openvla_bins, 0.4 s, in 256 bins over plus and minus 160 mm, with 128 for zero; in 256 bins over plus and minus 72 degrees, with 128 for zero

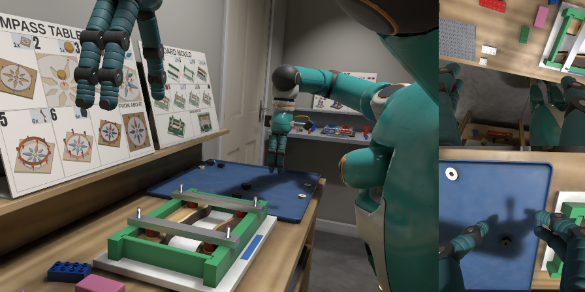R 162 50 981, -6 98 19, -29 17 -94, 60, tips 0 -39 145, 12 37 147, -12 38 146. L -94 -61 388, -5 98 19, 20 -18 96, 126, tips 0 75 145, 12 -74 147, -12 -74 147. Base. Camera 1218, 5 -98 -19

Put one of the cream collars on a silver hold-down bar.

173 127 169 128 133 129 139 128 126 128 128 131 128 128 131 128 128 128 128 128 128 128 255 128 128 128 128 128 128 128 128 128 128 128 128
